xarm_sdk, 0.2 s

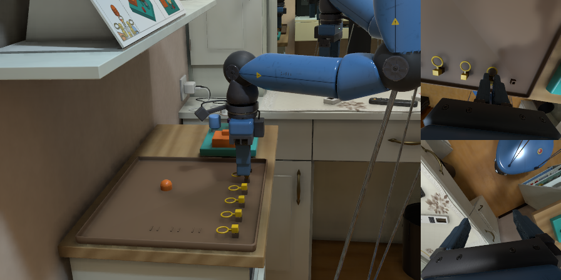R 334 -391 156, 0 0 -100, 0 100 0, 94. L 351 194 38, 0 0 -100, 34 -94 0, 11. Base. Camera -92 1110 481, 47 -81 -34, -87 -48 -5
right.set_servo_cartesian([334.0, -390.7, 156.5, -180.0, 0.0, 180.0])
right.set_gripper_position(850)
left.set_servo_cartesian([351.5, 193.6, 38.1, 179.9, 0.0, 19.7])
left.set_gripper_position(98)
base.move(0.0, 0.0, 0.0)

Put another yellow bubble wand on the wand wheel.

right.set_servo_cartesian([334.0, -390.8, 156.5, -180.0, 0.0, 180.0])
left.set_servo_cartesian([357.1, 184.3, 55.9, 179.9, 0.0, 24.2])
left.set_gripper_position(0)
base.move(0.1, -0.1, 0.0)
